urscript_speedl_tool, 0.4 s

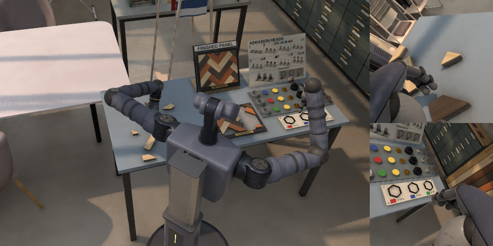R 637 1170 1288, 0 100 0, 52 0 85, 96, tips 15 -12 123, 21 106 124, 4 106 125, -13 107 122, -28 104 102. L -136 1493 1438, 0 100 0, 28 0 96, 48, tips 15 -15 124, 24 -78 126, 6 -78 125, -10 -40 66, -22 -39 60. Base. Camera 1530, 3 72 69, 100 -5 0

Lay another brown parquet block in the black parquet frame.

speedl(in_tool([0.000, 0.000, 0.000, 0.00, 0.00, 0.00]), a=5) # right
rq_move(0) # right
set_thumb([0.000, 0.000, 0.000]) # right
set_index([0.000, 0.000, 0.000]) # right
set_middle([0.000, 0.000, 0.000]) # right
set_ring([0.000, 0.000, 0.000]) # right
set_little([0.000, 0.000, 0.000]) # right
speedl(in_tool([0.000, 0.001, 0.041, 0.00, 0.00, 0.00]), a=5) # left
rq_move(127) # left
set_thumb([0.000, 0.000, 0.000]) # left
set_index([0.000, 0.000, 0.000]) # left
set_middle([0.000, 0.000, 0.000]) # left
set_ring([0.000, 0.000, 0.000]) # left
set_little([0.000, 0.000, 0.000]) # left
set_base([0.000, 0.000, 0.000])
